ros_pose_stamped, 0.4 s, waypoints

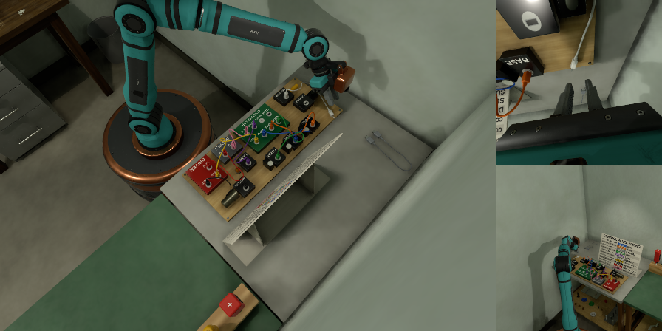R 604 613 80, 50 14 -86, -28 96 0, 23. Camera 1059 23 1019, -39 18 -90, 55 84 -7
pose: {position: {x: 0.6040, y: 0.6132, z: 0.0797}, orientation: {x: -0.135, y: 0.954, z: 0.036, w: 0.266}}
gripper: {position: 0.0231}

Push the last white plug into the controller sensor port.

pose: {position: {x: 0.6038, y: 0.6146, z: 0.0562}, orientation: {x: -0.126, y: 0.955, z: 0.034, w: 0.265}}
